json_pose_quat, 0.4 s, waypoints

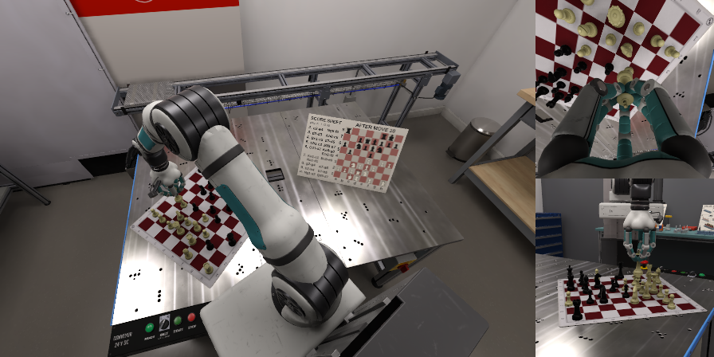R 646 131 154, 0 -1 -100, 100 -9 0, 9, tips 0 -13 146, 13 -5 146, 8 11 146, -7 10 147, -12 -4 146. Base. Camera 4 144 902, 50 -36 -78, -58 -81 0
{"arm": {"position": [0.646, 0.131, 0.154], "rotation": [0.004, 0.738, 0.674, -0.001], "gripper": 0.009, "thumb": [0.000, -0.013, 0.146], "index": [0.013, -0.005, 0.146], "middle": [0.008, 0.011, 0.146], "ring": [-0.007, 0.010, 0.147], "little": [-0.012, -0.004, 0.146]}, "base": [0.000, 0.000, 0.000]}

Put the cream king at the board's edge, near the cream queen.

{"arm": {"position": [0.603, 0.220, 0.148], "rotation": [0.002, 0.738, 0.674, -0.002], "gripper": 0.000, "thumb": [0.000, -0.003, 0.140], "index": [-0.002, 0.001, 0.138], "middle": [0.000, -0.001, 0.138], "ring": [0.002, -0.004, 0.138], "little": [0.001, 0.001, 0.138]}}
